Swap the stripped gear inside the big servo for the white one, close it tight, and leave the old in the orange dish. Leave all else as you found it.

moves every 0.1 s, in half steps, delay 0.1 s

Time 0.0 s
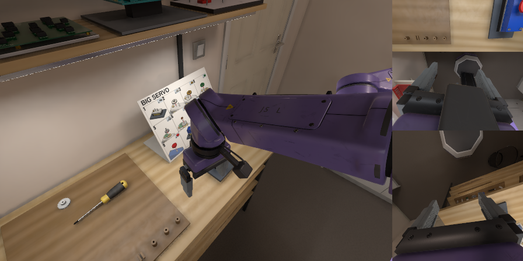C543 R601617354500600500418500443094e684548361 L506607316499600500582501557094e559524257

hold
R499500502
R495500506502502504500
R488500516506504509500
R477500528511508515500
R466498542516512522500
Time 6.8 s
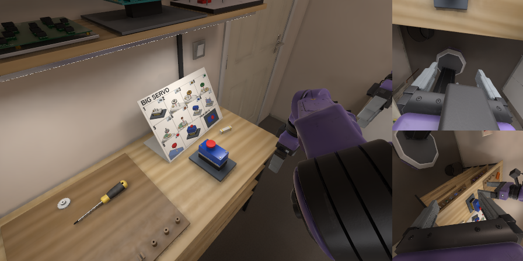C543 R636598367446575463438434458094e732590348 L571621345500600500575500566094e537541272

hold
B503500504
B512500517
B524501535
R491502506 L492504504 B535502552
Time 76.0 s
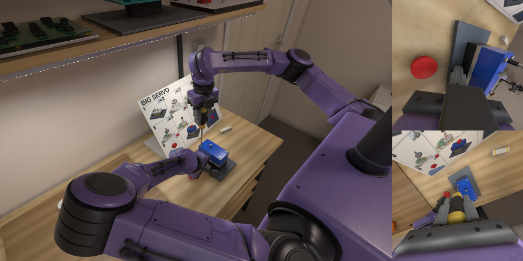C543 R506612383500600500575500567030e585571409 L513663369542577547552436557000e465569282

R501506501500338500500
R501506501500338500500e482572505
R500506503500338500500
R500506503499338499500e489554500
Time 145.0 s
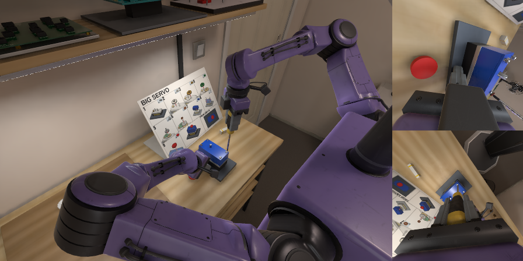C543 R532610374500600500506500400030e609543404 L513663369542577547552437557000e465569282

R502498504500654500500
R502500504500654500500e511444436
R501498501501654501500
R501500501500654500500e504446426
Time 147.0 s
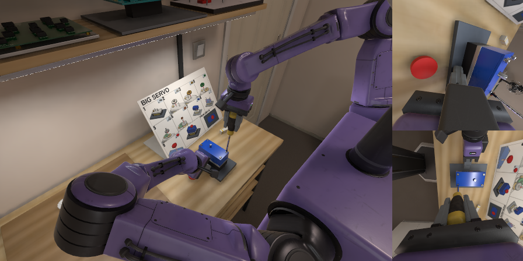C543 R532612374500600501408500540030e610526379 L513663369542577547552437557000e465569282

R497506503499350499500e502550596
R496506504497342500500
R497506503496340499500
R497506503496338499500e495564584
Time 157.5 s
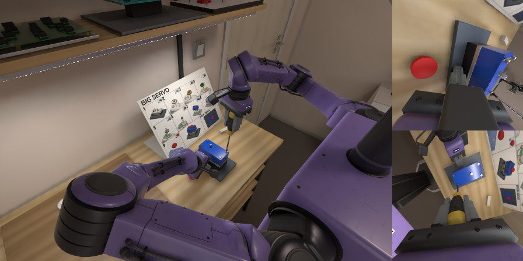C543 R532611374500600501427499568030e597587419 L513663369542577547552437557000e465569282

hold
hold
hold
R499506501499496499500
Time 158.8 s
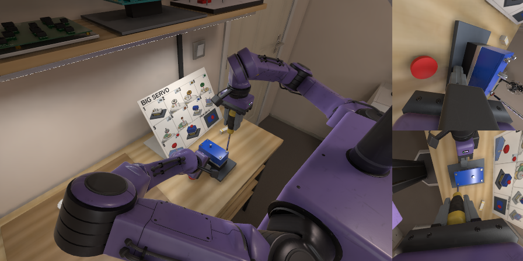C543 R532609374501600500439500579030e598580418 L513663369542577547552437557000e465569282

R499498501501660501500
R499500501501660501500e528432491
R500500503501660501500
R499500504499660501500
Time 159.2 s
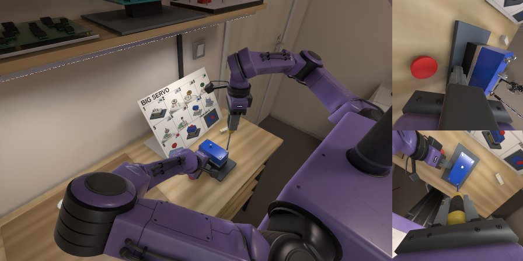C543 R532609374500600500519499598030e602569417 L513663369542577547552437557000e465569282

R499500504499660501500e525432480
R499498501500660500500
R499500501500662500500e518434473
R499500501500662500500
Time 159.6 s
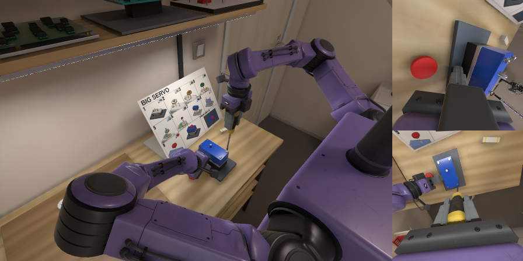C543 R532609374500600500587500550030e606558414 L513663369542577547552437557000e465569282

R500500503500662500500e518436464
R500498503500660500500
R500498503500660500500e516436454
R497498503500660500500
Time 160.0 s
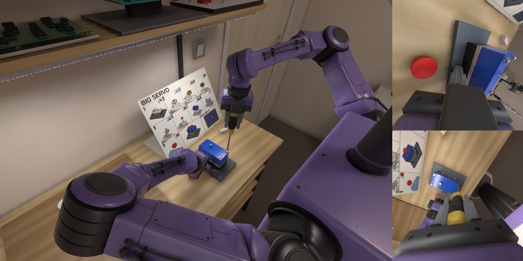C543 R532609374500600500594500467030e609548408 L513663369542577547552437557000e465569282

R499500501500660500500e512436447
R499500504500662500500
R500500503500660500500e508438436
R500500503500662500500
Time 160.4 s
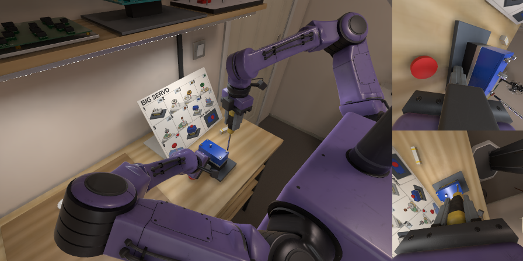C543 R532609374500600500536500407030e611538399 L513663369542577547552437557000e465569282

R499500501500660500500e505444425
R500500503500660500500
R499498504500660500500e500452417
R499498504500662500500e499464435
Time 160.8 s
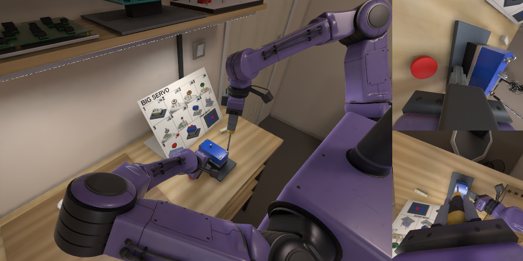C543 R532609374500600500454500411030e611529387 L513663369542577547552437557000e465569282

R497498503500662500500e498478456
R497500503500662500500e498488476
R500500503500660500500e500494489
R500500503500660500500e500494486
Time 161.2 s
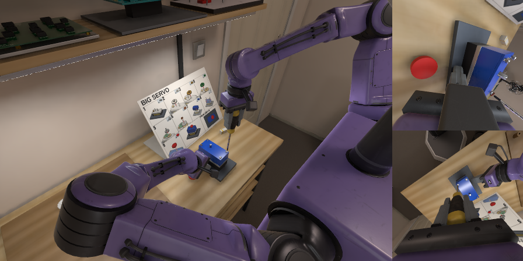C543 R532609374500600500403500478030e611526381 L513663369542577547552437557000e465569282

R500500500500652500500e498488468
R499500501500614500500
hold
hold
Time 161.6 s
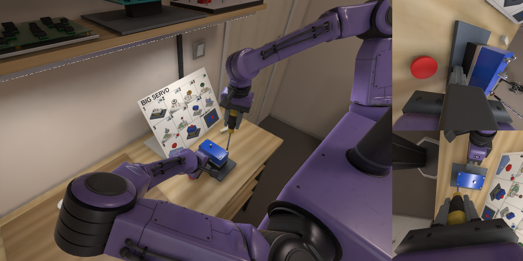C543 R532609374500600500413500550030e611525377 L513663369542577547552437557000e465569282

R500500503500510500500
hold
hold
hold
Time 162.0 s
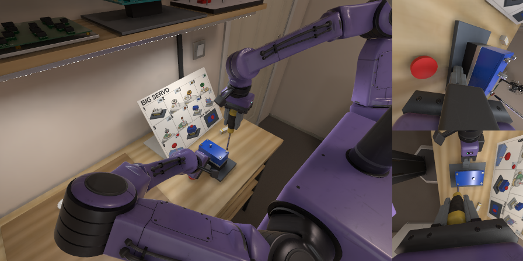C543 R532609375500600500417500556030e611525376 L513663369542577547552437557000e465569282

R499512501
R499522501500492500500
R497522500500452500500e494514536
R497514500500406500500e499526562
R499506501500368500500e502538582
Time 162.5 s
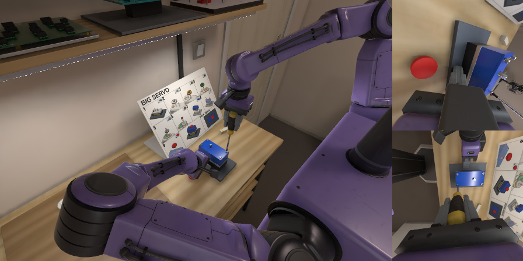C543 R532611374500600500412500547030e610526379 L513663369542577547552437557000e465569282

R497506503499348499500
R497506503497340500500e501556592
R497506503497338497500
R499506501497338500500e496566585
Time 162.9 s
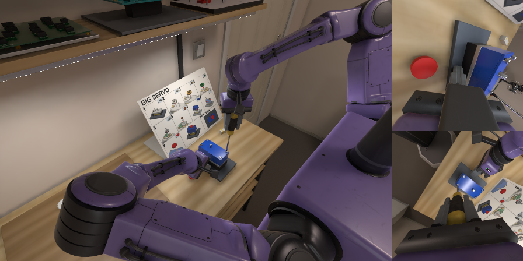C543 R532611374500600501404500471030e610533392 L513663369542577547552437557000e465569282

R499506501496338499500
R499506501496338499500e492572575
R499506501497338497500
R499506501499338499500e487574563
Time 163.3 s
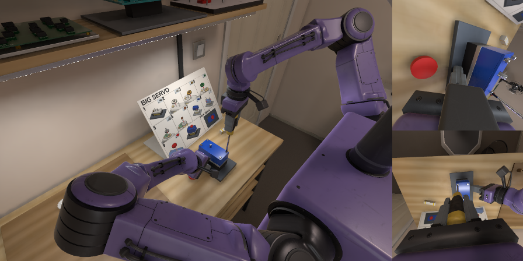C543 R532611374500600501459501409030e609542403 L513663369542577547552437557000e465569282

R500506500499338499500
R500506500499338499500e484574551
R500506500499338499500
R501506501499338499500e483576541
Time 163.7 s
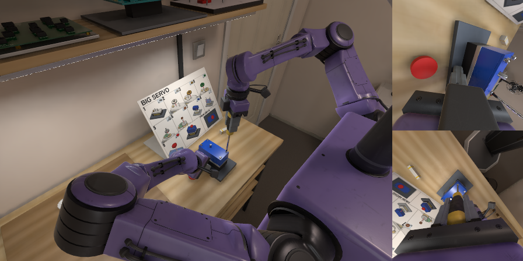C543 R531611374500600501542501409030e607553410 L513663369542577547552437557000e465569282

R501506501499338499500
R501506501499338499500e481576532
R500506503499338499500
R500506503499338499500e478576523
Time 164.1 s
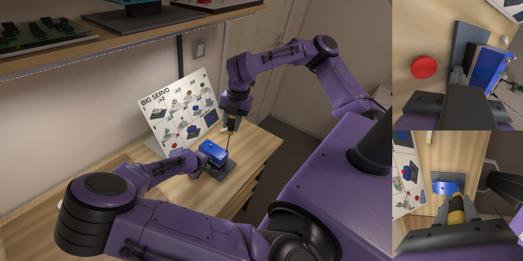C543 R532611374499600501596501473030e604563415 L513663369542577547552437557000e465569282

R500506503499338499500
R501506501499338499500e478578517
R501506501500338500500
R501506501500338500500e476580510
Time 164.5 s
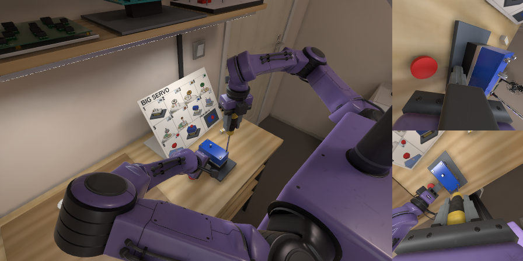C543 R532611374500600500584500555030e601574418 L513663369542577547552437557000e465569282

R500506503499338499500
R500506503499338499500
R499506504499338499500e483550500
R502506504497338500500e492534500
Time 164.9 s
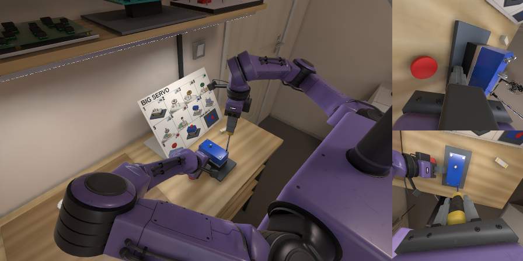C543 R532611374500600501513499599030e597583419 L513663369542577547552436557000e465569282

R500506503497338500500e499520501
R500506503500336500500
R499506501500344500500
R499506501499384499500
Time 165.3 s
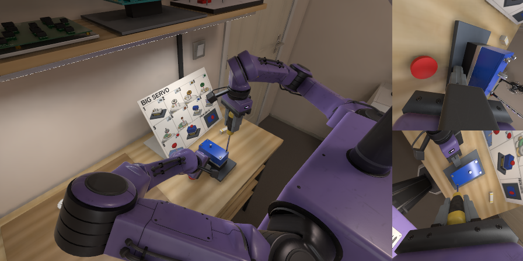C543 R532611374500600500434500575030e596587418 L513663369542577547552437557000e465569282

R497506503499432499500
hold
hold
hold
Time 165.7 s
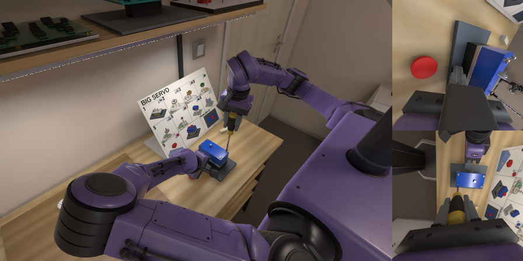C543 R532611374500600500410500544030e595589418 L513663369542577547552437557000e465569282

hold
R499494501
R499486501499506501500
R499484501499546501500
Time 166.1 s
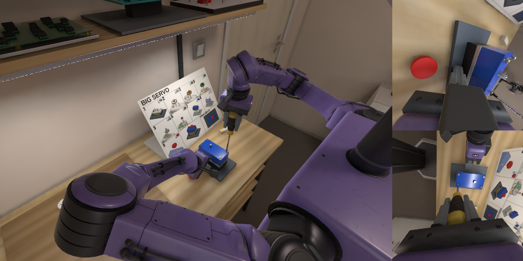C543 R532611374500600500410500544030e595589418 L513663369542577547552437557000e465569282

R501486501500594500500
R501494501500632500500
R500496503500652500500e527432501
R497498503500658500500
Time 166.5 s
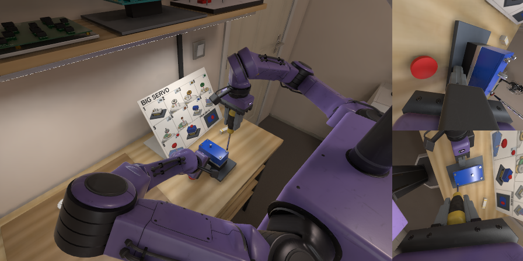C543 R532609374500600500448500585030e598580418 L513663369542577547552437557000e465569282

R497498503500660500500
R499500501500660500500e525434491
R499500501501660501500
R500500503501660501500
